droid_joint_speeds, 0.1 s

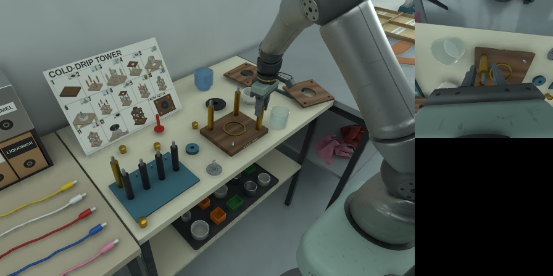R joints -18 37 -41 109 33 46 128, 516 -114 110, 1 -1 -100, -19 98 -1, 36. Torso joints 519. Base. Camera 30 561 690, 57 -49 -66, -65 -76 1

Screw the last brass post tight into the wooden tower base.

[0.22, -0.12, 0.34, 0.00, -0.33, -0.10, -1.23, 0.67, 0.000, 0.000, 0.000, 0.00]
